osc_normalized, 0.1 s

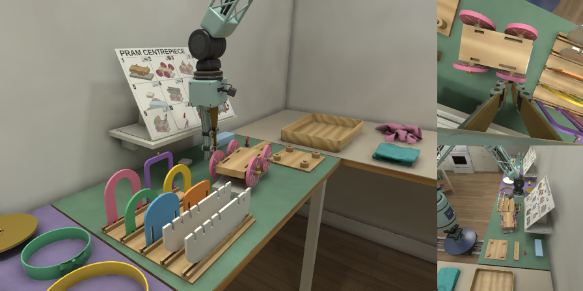R 869 24 110, -3 0 -100, -25 97 0, 11. Base. Camera 302 731 462, 57 -75 -34, -80 -61 0

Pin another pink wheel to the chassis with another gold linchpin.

[-0.001, 0.000, -0.015, 0.000, 0.000, 0.000, 1.00, 0.000, 0.000, 0.000]
